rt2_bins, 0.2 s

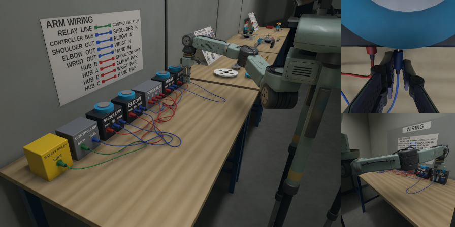R 773 -346 57, 0 0 -100, 1 -100 0, 12. Base. Camera 202 959 547, 42 -78 -46, -88 -47 0

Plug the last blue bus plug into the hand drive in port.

0 130 127 128 128 128 128 254 128 128 128
